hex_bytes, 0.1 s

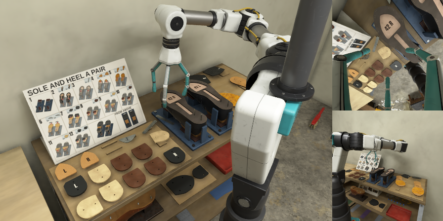R 4 623 875, -5 99 -8, 77 -1 -64, 123, tips 0 -67 200, 59 34 200, -59 34 200. Base. Camera 823, 0 62 78, 100 0 0

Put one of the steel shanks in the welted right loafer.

7FD7C883E7F97D267D6918008308007DA7F18008297EB800800800800
